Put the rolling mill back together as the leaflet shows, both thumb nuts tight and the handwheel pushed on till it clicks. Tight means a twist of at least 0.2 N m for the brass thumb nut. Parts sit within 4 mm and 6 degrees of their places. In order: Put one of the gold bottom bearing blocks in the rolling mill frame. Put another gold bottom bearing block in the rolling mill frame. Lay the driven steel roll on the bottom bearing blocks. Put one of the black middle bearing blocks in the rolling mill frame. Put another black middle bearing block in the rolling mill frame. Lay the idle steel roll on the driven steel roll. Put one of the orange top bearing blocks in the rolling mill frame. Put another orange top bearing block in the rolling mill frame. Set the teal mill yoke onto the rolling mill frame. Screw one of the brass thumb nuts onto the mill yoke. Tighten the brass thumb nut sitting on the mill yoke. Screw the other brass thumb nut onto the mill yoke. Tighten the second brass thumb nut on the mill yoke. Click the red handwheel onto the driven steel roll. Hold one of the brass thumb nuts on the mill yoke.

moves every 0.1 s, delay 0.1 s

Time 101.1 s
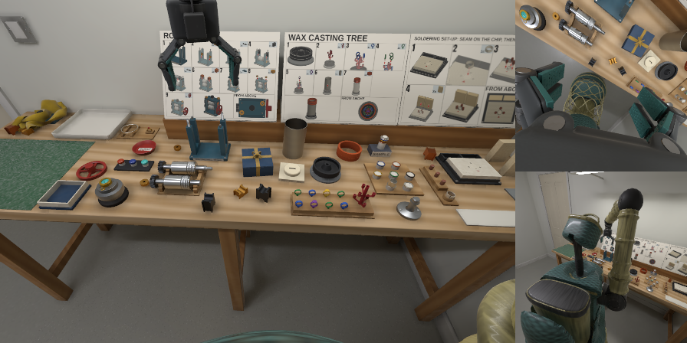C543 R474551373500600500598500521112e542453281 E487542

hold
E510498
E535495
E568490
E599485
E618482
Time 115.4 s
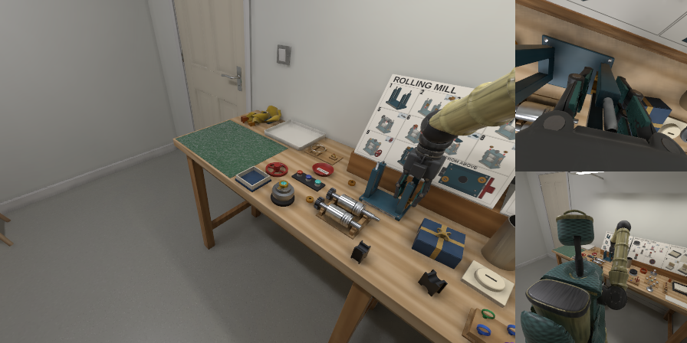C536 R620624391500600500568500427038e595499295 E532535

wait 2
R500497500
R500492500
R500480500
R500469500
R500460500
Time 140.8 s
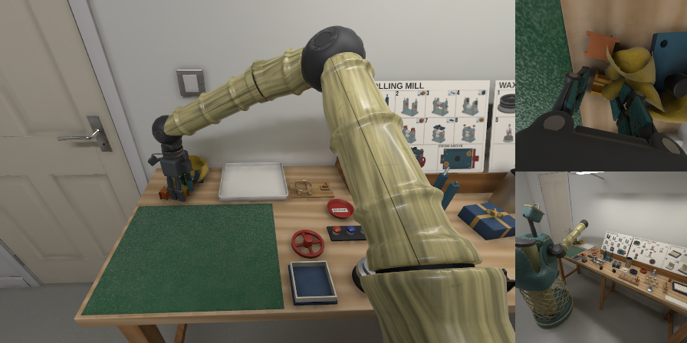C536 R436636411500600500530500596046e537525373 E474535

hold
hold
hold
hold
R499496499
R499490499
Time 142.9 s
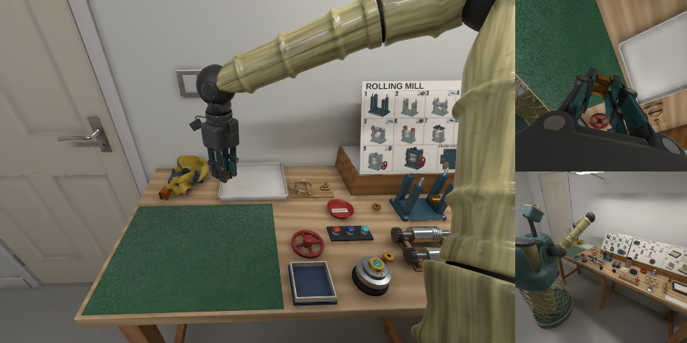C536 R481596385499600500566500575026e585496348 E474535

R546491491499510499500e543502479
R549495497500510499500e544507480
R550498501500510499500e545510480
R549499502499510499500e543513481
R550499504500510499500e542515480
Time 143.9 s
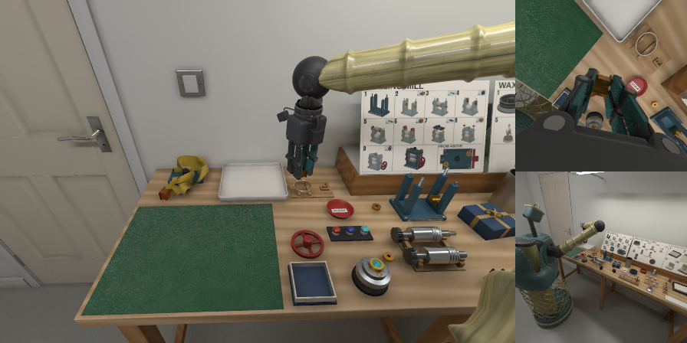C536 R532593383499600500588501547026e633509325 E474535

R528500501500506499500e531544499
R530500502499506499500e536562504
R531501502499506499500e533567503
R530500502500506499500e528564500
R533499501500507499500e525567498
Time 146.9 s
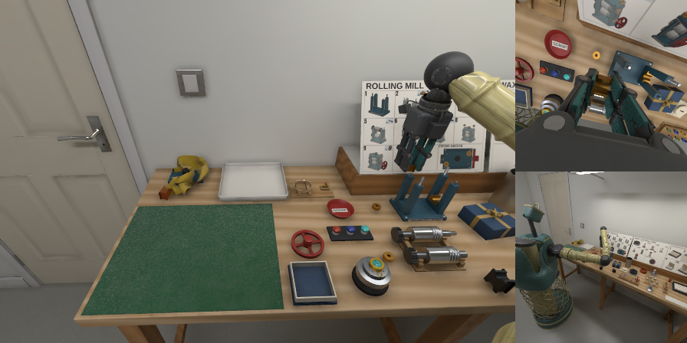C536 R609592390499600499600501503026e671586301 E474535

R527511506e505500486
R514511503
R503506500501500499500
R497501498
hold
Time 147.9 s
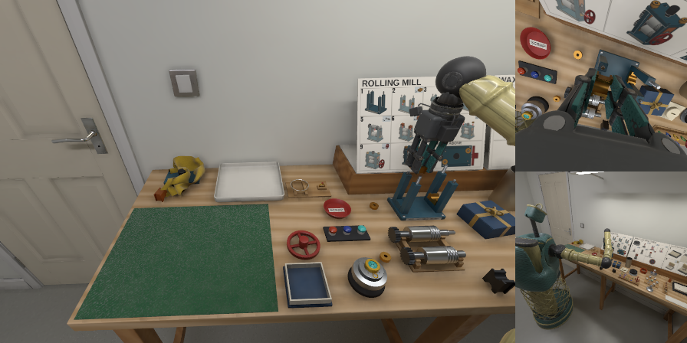C536 R614597389500600500600500503026e667586294 E474535

R496499499
R495498498
hold
hold
hold
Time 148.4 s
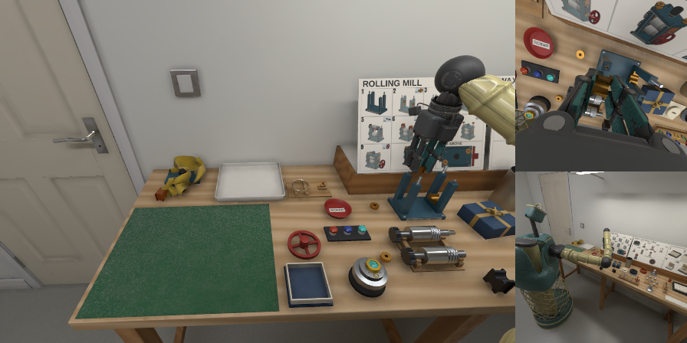C536 R614596389500600500600500503026e668586295 E474535

R500499500
R500496500
R500492500
R500490500
R500491501
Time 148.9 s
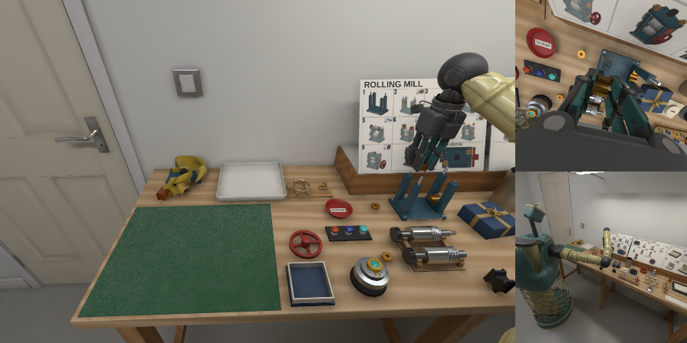C536 R615593390500600500600500503026e670586296 E474535

R500495501
R500498500
hold
hold
hold
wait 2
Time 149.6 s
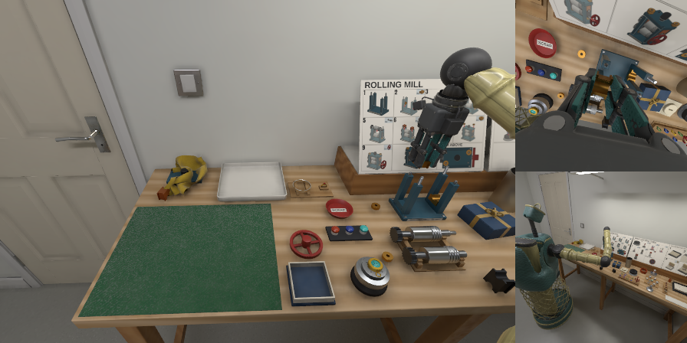C536 R616591391500600500600500503026e670586297 E474535

R499500500
R500500500
hold
R499499499
hold
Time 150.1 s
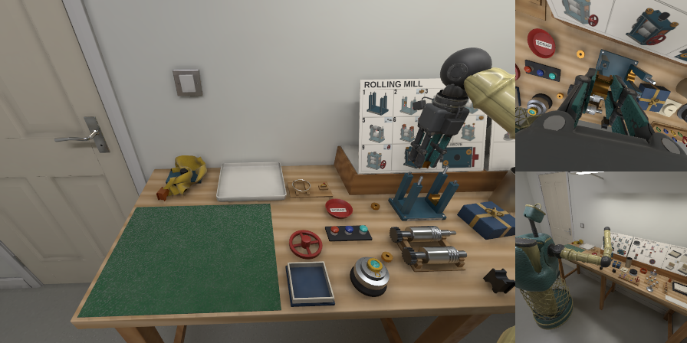C536 R616591390500600500600500503026e669586297 E474535

hold
hold
R497499500 B500500499
B500500498
R497500500 B500500497
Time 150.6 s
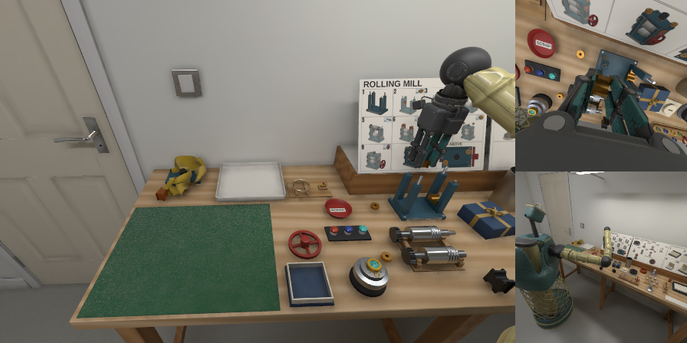C536 R615591390500600500600500503026e668586297 E474535

R496500500500499500500 B500500497
R495500501 B500500496
R494500502 B500500494
R494500503 B500500493
R493500503500499500500 B500500493
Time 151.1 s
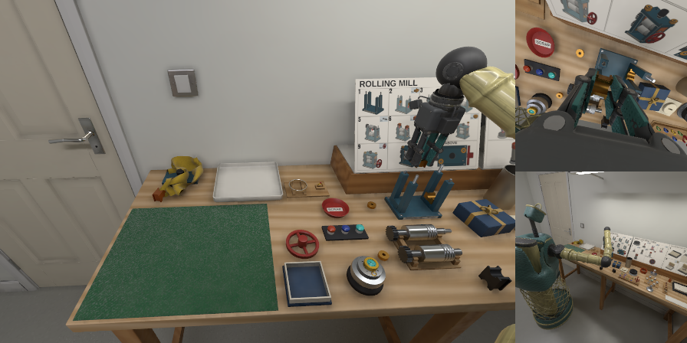C536 R614591391500600500600500504026e668585298 E474535

R491500504500498500500 B500500492
R490500505 B500500491
R490500506500498500500 B500500490
R489500506 B500500489
R487500507500498500500 B500500488
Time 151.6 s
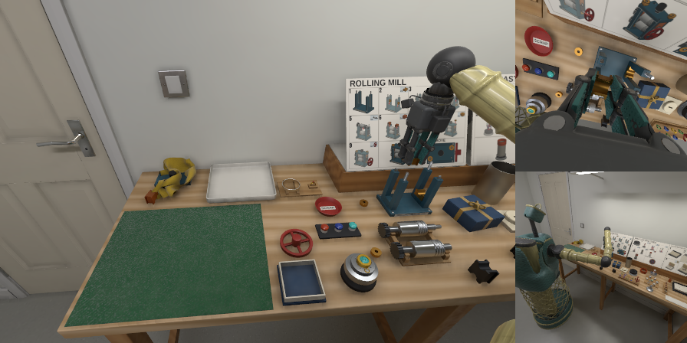C536 R610591394500600500600500507026e667583302 E474535

R486500507501498500500 B500500487
R485500508501498500500 B500500486
R484500508500497501500 B500500486
R482500509500497501500 B500500485
R481500509500497500500 B500500484
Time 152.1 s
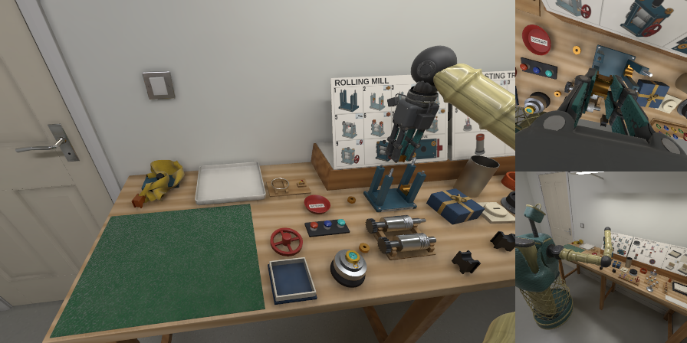C536 R603591399500600500599500511026e665581309 E474535

R480500509500497500500 B500500483
R479500509500497500500 B500500483
R478499510500497500500 B500500482
R476499510501497500500 B500500481
R476500510501497500500 B500500481
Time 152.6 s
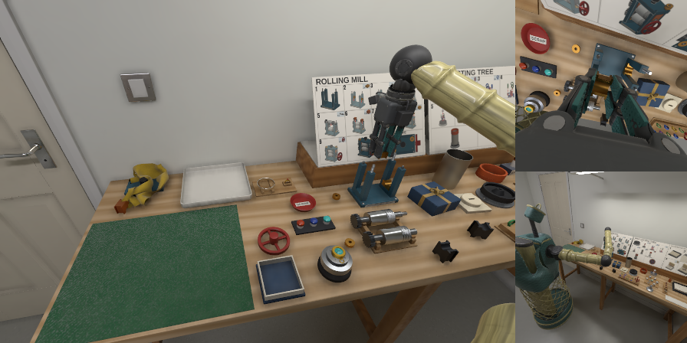C536 R592591405500600500599500517026e661578318 E474535

R475500510500496500500 B500500480
R474500510500496500500 B500500479
R473500510500496500500 B500500479
R472500509500496500500 B500500478
R472500509500496501500 B500500478
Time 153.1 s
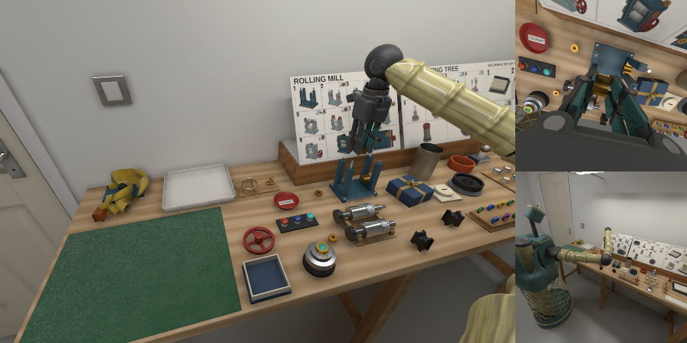C536 R579591411500600500597500524026e656573328 E474535

R471500510501496501500 B500500477
R470500510501495500500 B500500477
R469499509500495500500e482496522 B500500477
R467498508500496500500e481497522 B500500476
R466499507500496500500e481493520 B500500476
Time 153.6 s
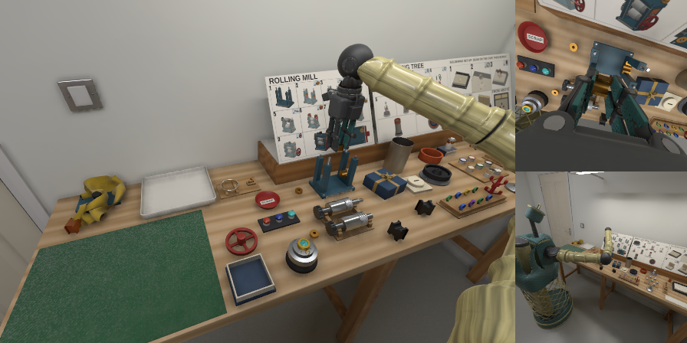C536 R563592417500600500595500532026e648570340 E474535

R466498507501495500500e481493519 B500500476
R466498507501495500500 B500500476
R465500506500495500500 B500500475
R465500505500495500500 B500500475
R465499504500495501500 B500500475
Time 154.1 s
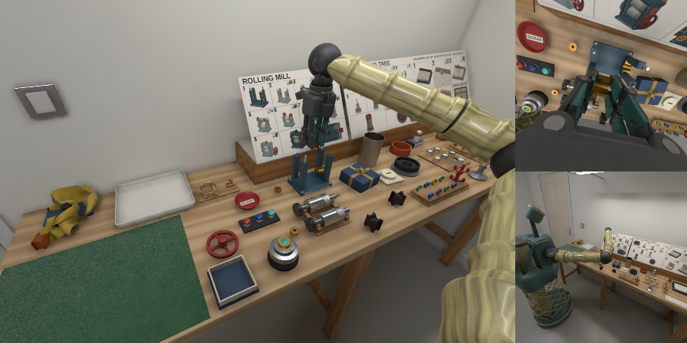C536 R545592421500600500591500541026e637566351 E474535

R464498504500495501500 B500500475
R464498504501495500500e475497519 B500500475
R463499503501495500500 B500500476
R463500502500495500500 B500500476
R464499501500495500500 B500500475
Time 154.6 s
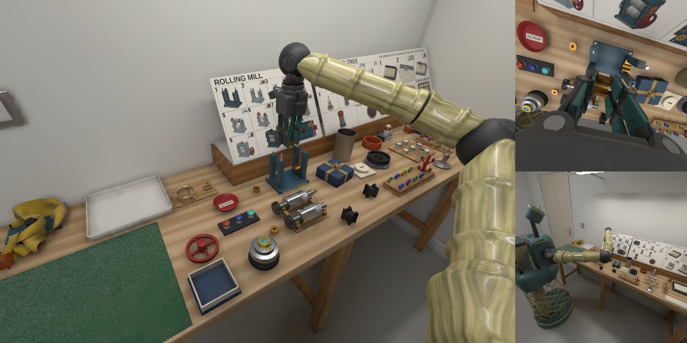C536 R525592424500600500587500549026e623563361 E474535

R465499501500495501500 B500500475
R465499500500495501500e474498515 B500500476
R464499500501495500500e473500515 B500500476
R464499499501496500500 B500500476
R465499498500496500500 B500500477
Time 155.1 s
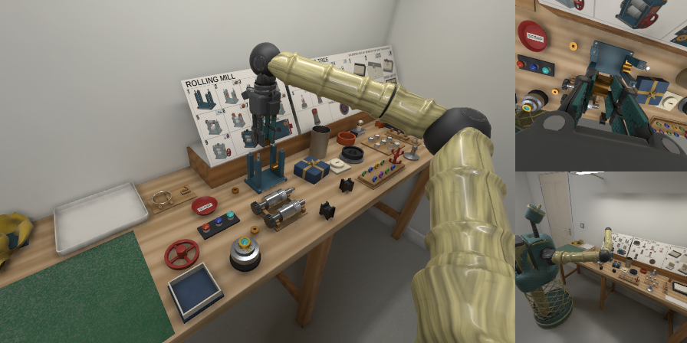C536 R505592425500600500582500558026e609561370 E474535

R465499497500495500500 B500500477
R465499497500495500500e473498511 B500500477
R466499497500495501500e474499510 B500500478
R468500496500496500500e474498509 B500500479
R468499495501496500500e475497508 B500500479
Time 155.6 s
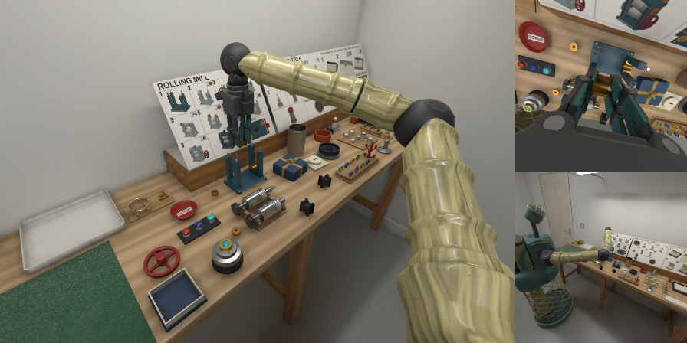C536 R486592424500600499576500565026e594559376 E474535

R468499495501496500500e476497507 B500500479
R470499495500496500500e477497506 B500500480
R471500495500496501500e476498506 B500500481
R471500494500496501500e477497505 B500500482
R472499493500496500500e476498505 B500500482
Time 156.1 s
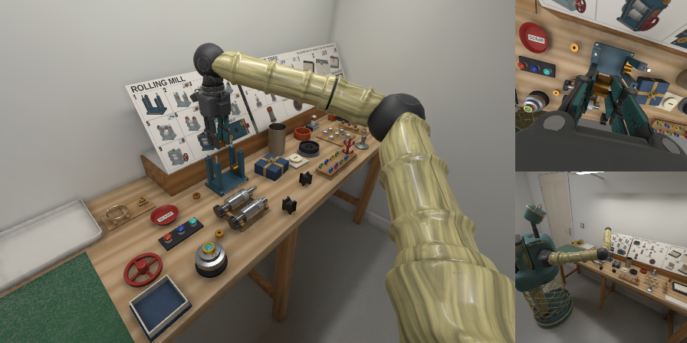C536 R469592421500600500571500570026e580557380 E474535

R474498493501496500500e476499505 B500500482
R475499494501496500500 B500500483
R476500494500496500500 B500500484
R476500493500497500500 B500500485
R477499493500497500500e481499502 B500500486
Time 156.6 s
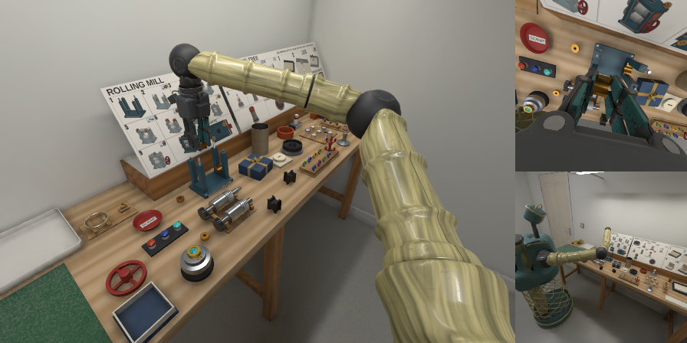C536 R455592418500600500565500576026e567556382 E474535

R478499493500497500500e481501502 B500500486
R480500493500497500500e482501502 B500500487
R481499494500497501500 B500500488
R482499494500497501500 B500500489
R483499494 B500500490
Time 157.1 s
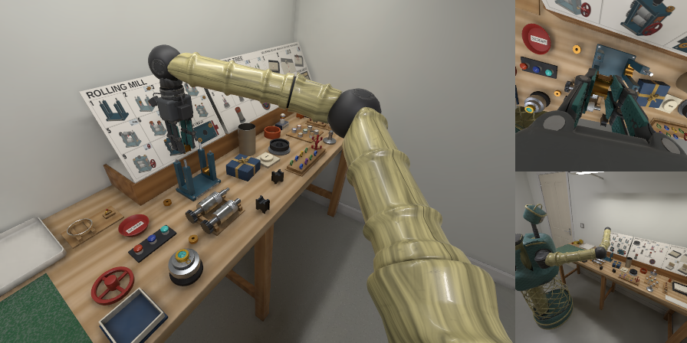C536 R443592415500600500561500579026e557556383 E474535

R484499494501498500500 B500500491
R486500494e486501501 B500500492
R487500495500498500500 B500500493
R489500496 B500500494
R490498496500499500500 B500500495
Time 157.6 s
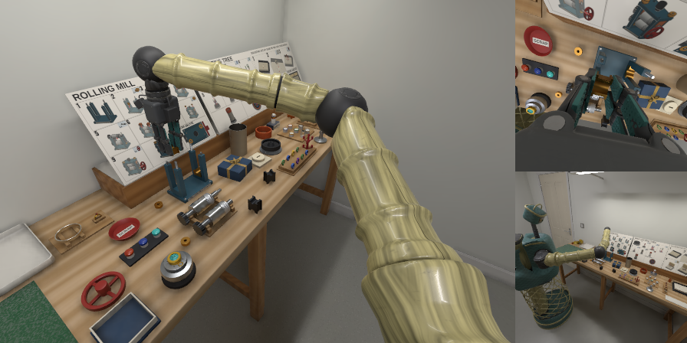C536 R435592412500600500558500582026e550555384 E474535

R491498496500498500500 B500500496
R493499496 B500500497
R495500497 B500500498
R496500498 B500500498
R496500499500499500500
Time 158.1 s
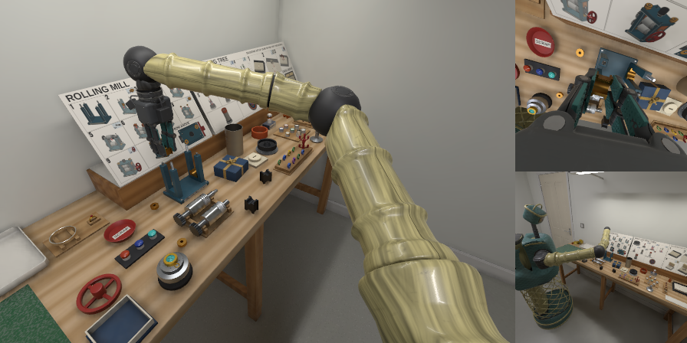C536 R431592410500600500556500583026e546554383 E474535

R497499499
R497499498
hold
hold
R500500500
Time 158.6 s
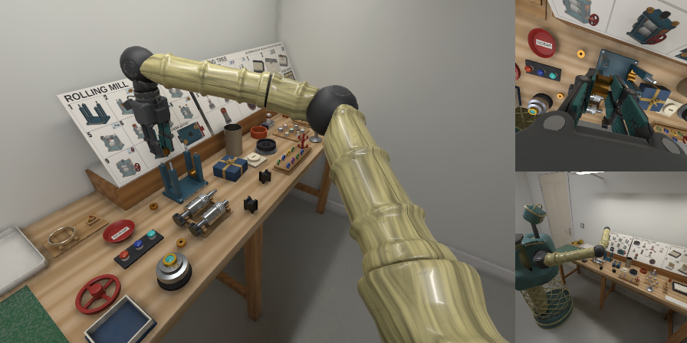C536 R429592410500600500555500583026e545554383 E474535

hold
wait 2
Re500495499
Re503479495
Re502467492
Re501464490
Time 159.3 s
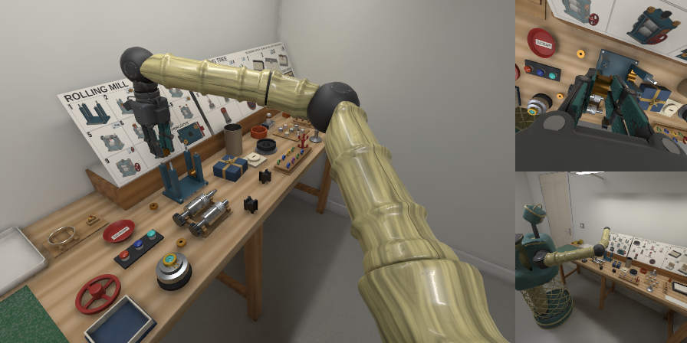C536 R429592410500600500555500583026e545550382 E474535

Re500465489
Re498463487
Re497464486
Re495466485
Re493466484
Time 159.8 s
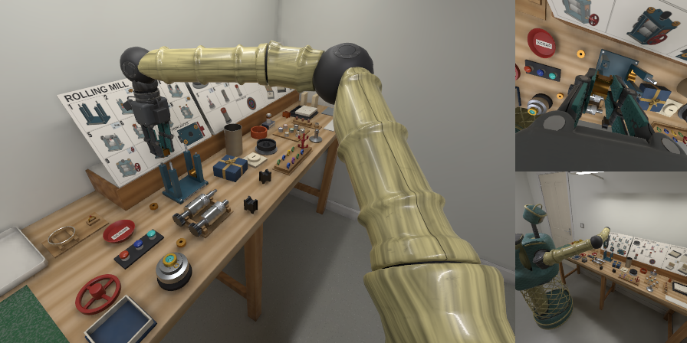C536 R429592410500600500555500583026e544530376 E474535

Re491466483
Re489467482
Re487468480
Re486469479
Re485471479
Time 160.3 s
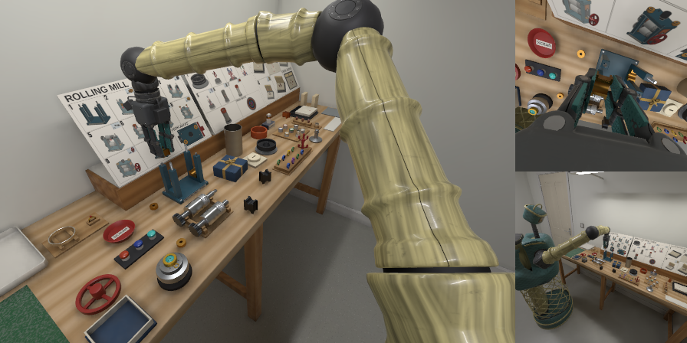C536 R429592410500600500555500583026e539512366 E474535

Re483473478
Re481474477
Re480476477
Re479477477
Re477479476
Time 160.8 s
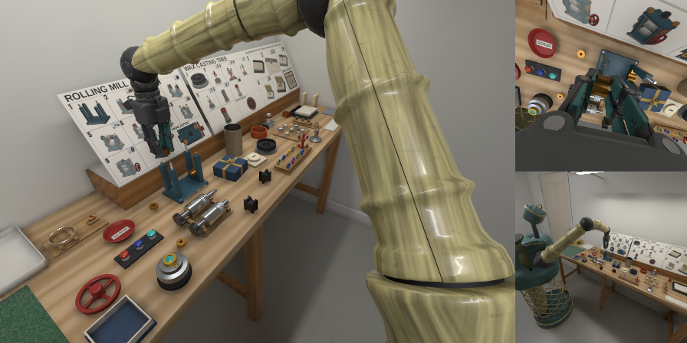C536 R429592410500600500555500583026e529497354 E474535

Re476481476
Re476483476
Re474485475
Re480489480
hold
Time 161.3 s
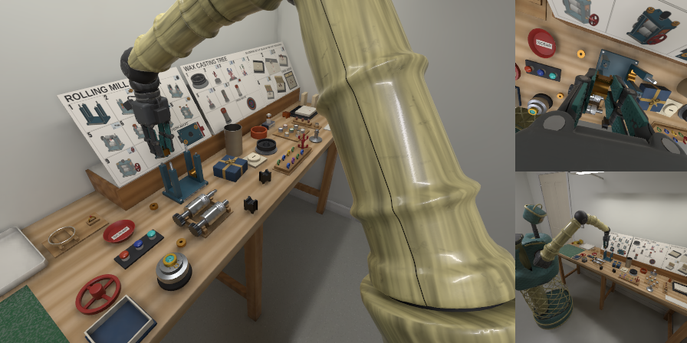C536 R429592410500600500555500583026e516488341 E474535

hold
hold
R500502500
R500505500
R501512500
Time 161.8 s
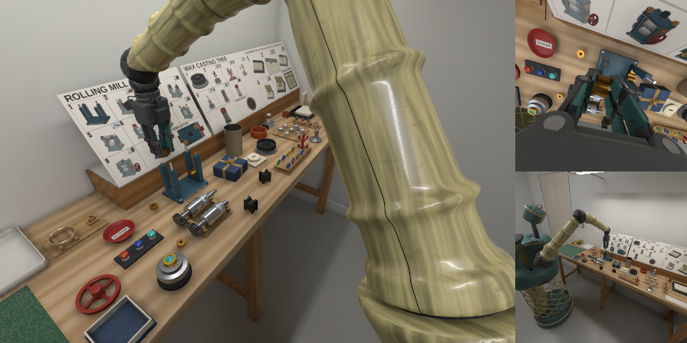C536 R429592410500600500555500583026e514487339 E474535

R502518500
R501521500
R500520499
R500514499
R500507500
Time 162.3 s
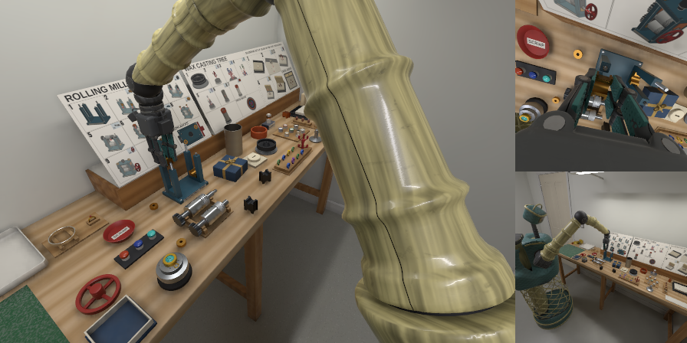C536 R430602410500600500555500583026e512490342 E474535

hold
R500500500
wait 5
R501499500
hold
hold
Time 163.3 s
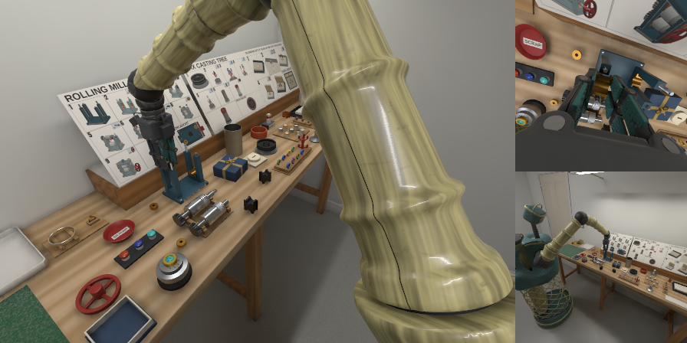C536 R430604410500600500555500583026e512490342 E474535

hold
R499500499
R498501499
hold
hold
hold
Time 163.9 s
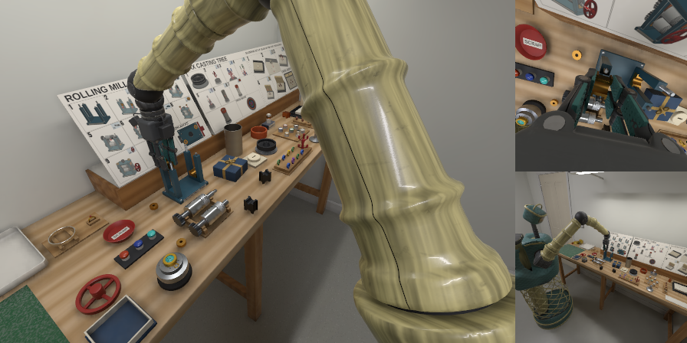C536 R429604410500600500555500583026e512490342 E474535

R500500500
R500501500
R500503500
R500504500
R499505499
R499505499
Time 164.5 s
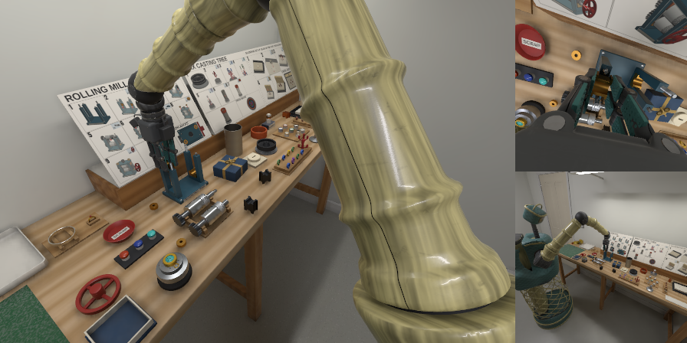C536 R429605410500600500555500583026e511491343 E474535

R500503499
hold
R500500500
R500500500
hold
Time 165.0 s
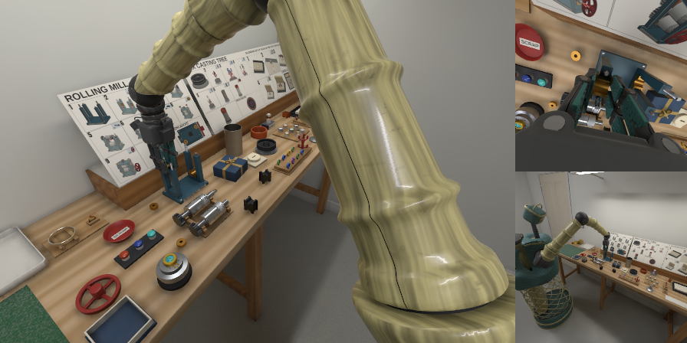C536 R429607410500600500555500583026e511491343 E474535

hold
R500500500
R500502500
R500508500
R500513499
R500517499
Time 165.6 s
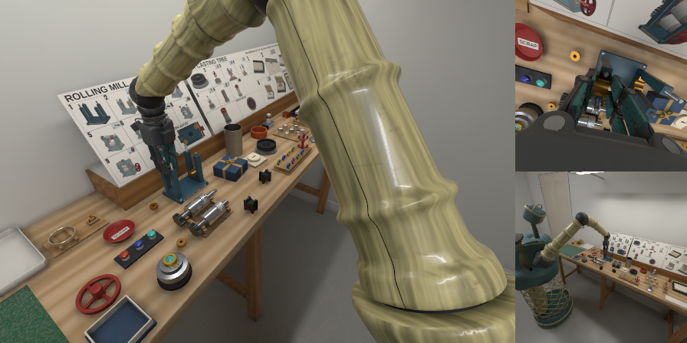C536 R429609410500600500555500583026e510492344 E474535

R500519500
R500520500
R500519499
R500517499
R500514499
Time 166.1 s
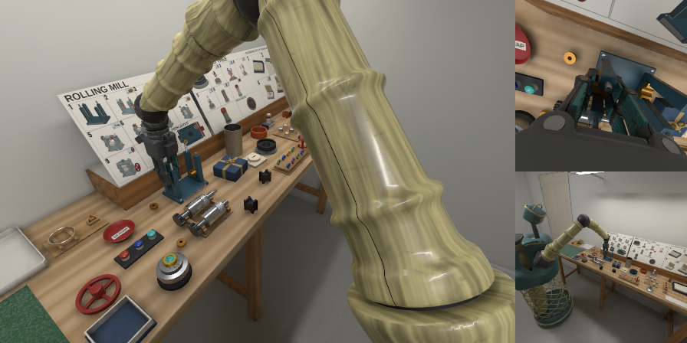C536 R429620410500600500555500583026e508496346 E474535

R500509500
R500505500
hold
hold
hold
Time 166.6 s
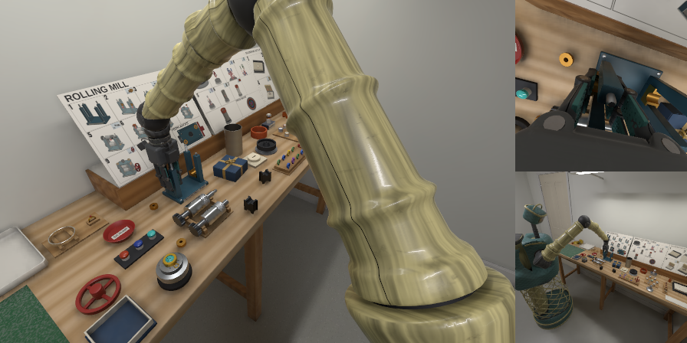C536 R429624410500600500555500583026e506498347 E474535

R500500500500500500515
R500500500500500500512
hold
hold
hold
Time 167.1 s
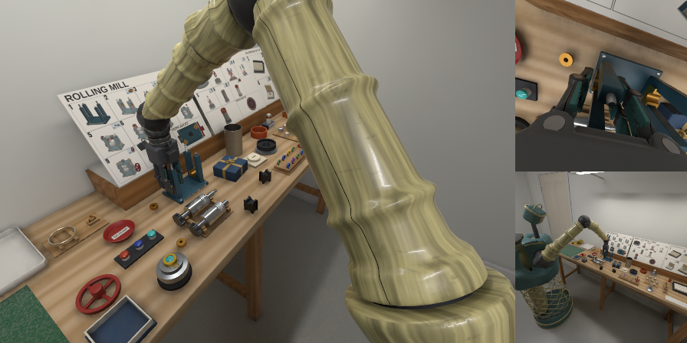C536 R429625410500600500555500583038e506498348 E474535

hold
R499499499
R499496499
R500492500
R501481500
R501471500
R500462499
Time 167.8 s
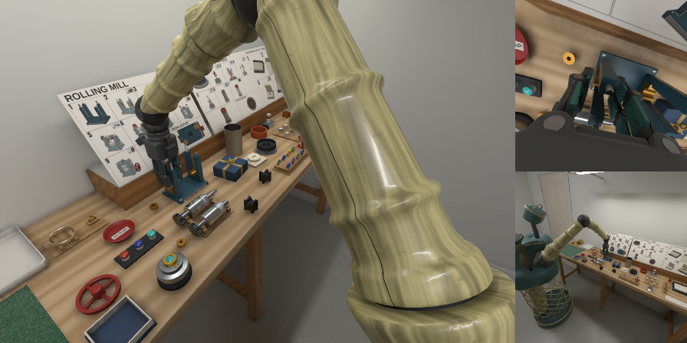C536 R429619410500600500555500583038e507496346 E474535

R499459499e510485490
R498460500e510487491
R499465501e507490492
R499477501e504493494
R499488500e502497497
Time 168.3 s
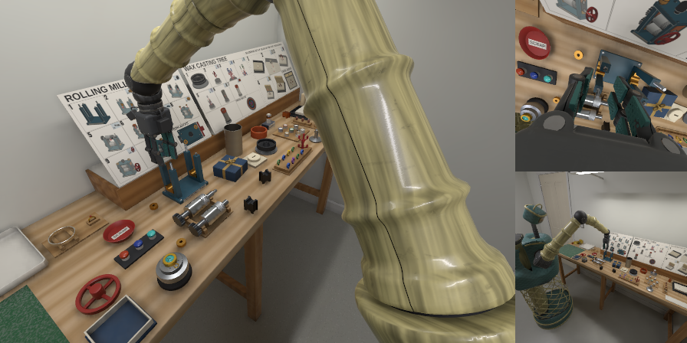C536 R429598410500600500555500583038e512489341 E474535

Re500499499
R500499500
hold
hold
R501501499500501500514
